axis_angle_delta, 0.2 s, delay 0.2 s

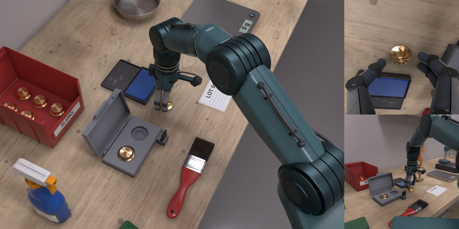R 604 131 31, -3 2 -100, -84 54 3, 48, tips 0 -32 122, 10 31 123, -10 31 123. Camera 9 331 891, 52 -19 -83, -31 -95 3

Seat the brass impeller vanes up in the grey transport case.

position: 0.1 0.1 -0.9; rotation: -0.03 -0.80 -0.59 0.1; gripper: 4.8; thumb: 0.0 -0.1 0.0; index: 0.0 0.0 0.0; middle: 0.0 0.0 0.0
